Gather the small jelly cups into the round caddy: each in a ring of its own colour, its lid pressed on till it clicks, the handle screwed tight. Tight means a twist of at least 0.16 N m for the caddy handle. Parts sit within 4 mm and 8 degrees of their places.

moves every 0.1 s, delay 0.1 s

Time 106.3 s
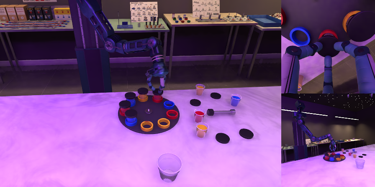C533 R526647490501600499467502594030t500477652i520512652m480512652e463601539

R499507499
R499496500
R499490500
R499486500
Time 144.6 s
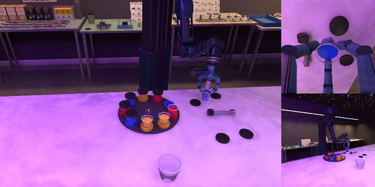C533 R585645478501600500538500592043t500470652i524514652m474515652e571614551

R446500496500517501500
R446500497500517501500
R447500496500516501500
R451500496500514501500
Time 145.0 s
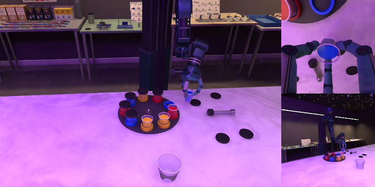C533 R562645476501600500560499580043t500470652i524514652m474515652e565614550

R457500497500513501500
R467500498500510501500
R477499499500507501500
R488499499
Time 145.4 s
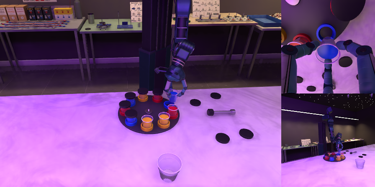C533 R543645475501600500574499567043t500470652i524514652m474515652e561613547

hold
hold
hold
hold
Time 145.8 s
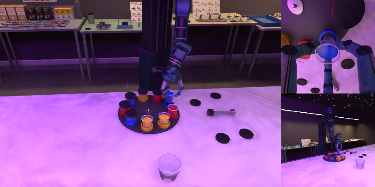C533 R540645475500600500576500565043t500470652i524514652m474515652e560613546

R500510500
R501520501
R501521501
R500516500t500511496i487492495m513491495
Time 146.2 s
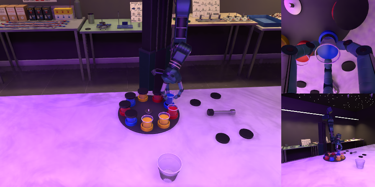C533 R540649475500600500576500565043t500470652i524514652m474515652e561614548

R500510500i487492495m513491495
Ri487492495m513491495
Ri487492495m513491495
Ri487492495m513491495
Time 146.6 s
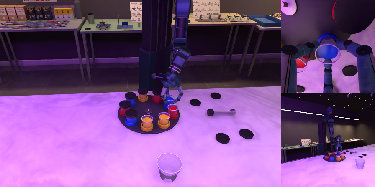C533 R540654475500600500576500565043t500470652i525514652m474515652e561614549

Rt500508497i490494496m510493496
R500501500t500503499i497498499m503498499
Rt500499500i501500500m499500500
Rt500499500m499501500
R500500499t500498500i501501500m499501500
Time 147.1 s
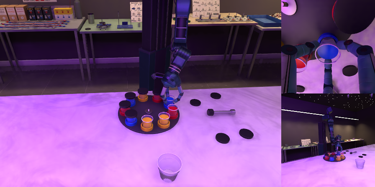C533 R540654475500600500576500565046t500469652i526515653m472516652e561614550

R500498499t500498500i502501500m498501500
R500496500t500494500i506504500m495503500
R500489500t500489500i511506500m491505500
R502481501t500490500i510506500m492505500
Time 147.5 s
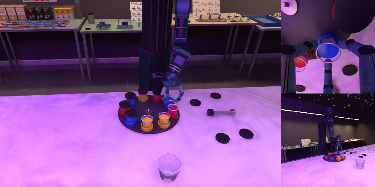C533 R540653475500600500576500565054t500464652i530517653m469518652e561614549

R510473503500497500500
R520471505501494500500
R533478508501491500500
R543489511500488500500
